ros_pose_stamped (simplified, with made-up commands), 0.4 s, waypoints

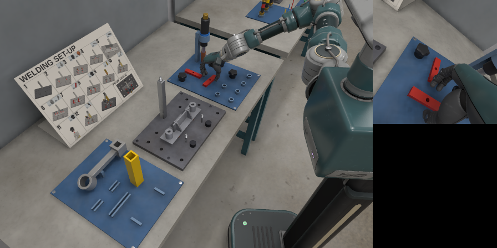R 342 -533 36, 0 0 -100, 80 -60 0, 45, tips 15 17 124, 24 76 125, 6 77 125, -10 40 66, -21 39 60. Base. Camera 399 471 860, 3 -65 -76, -100 -6 1
pose: {position: {x: 0.3419, y: -0.5331, z: 0.0359}, orientation: {x: 0.895, y: 0.446, z: -0.001, w: 0.002}}
gripper: {position: 0.0450}
thumb: {thumb_x: 0.0147, thumb_y: 0.0166, thumb_z: 0.1244}
index: {index_x: 0.0242, index_y: 0.0765, index_z: 0.1254}
middle: {middle_x: 0.0059, middle_y: 0.0768, middle_z: 0.1253}
ring: {ring_x: -0.0100, ring_y: 0.0400, ring_z: 0.0657}
little: {little_x: -0.0210, little_y: 0.0392, little_z: 0.0597}
base: {forward: 0.0000, left: 0.0000, turn_left: 0.000}

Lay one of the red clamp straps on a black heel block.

pose: {position: {x: 0.3420, y: -0.5337, z: 0.0169}, orientation: {x: 0.895, y: 0.445, z: -0.001, w: 0.003}}
gripper: {position: 0.0382}
thumb: {thumb_x: 0.0152, thumb_y: 0.0218, thumb_z: 0.1239}
index: {index_x: 0.0242, index_y: 0.0725, index_z: 0.1254}
middle: {middle_x: 0.0063, middle_y: 0.0741, middle_z: 0.1253}
ring: {ring_x: -0.0100, ring_y: 0.0400, ring_z: 0.0651}
little: {little_x: -0.0207, little_y: 0.0392, little_z: 0.0598}
